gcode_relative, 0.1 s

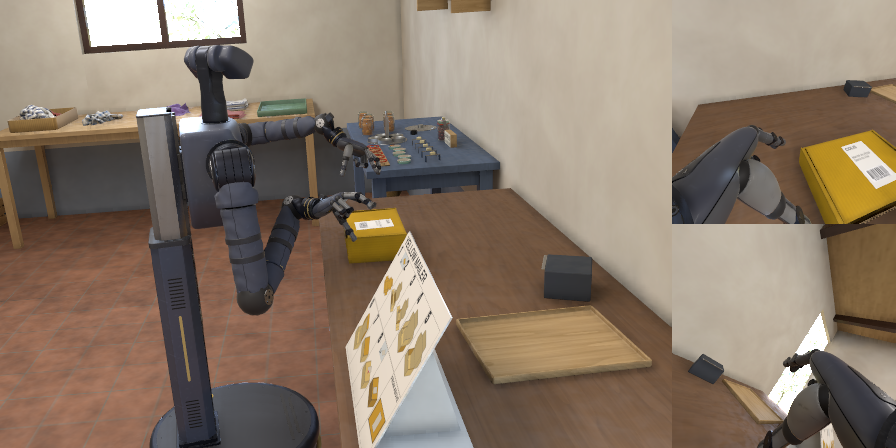R 396 -214 951, 56 -64 -53, 35 -40 85, 96, tips 15 -12 123, 24 106 124, 7 106 125, -10 40 66, -21 39 60. L 515 256 970, -8 -59 -80, -99 17 -2, 96, tips 15 12 123, 23 -101 126, 6 -106 126, -10 -40 66, -21 -39 59. Base. Camera -21 -1927 1517, 19 93 -31, 97 -22 -6

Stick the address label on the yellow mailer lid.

M2
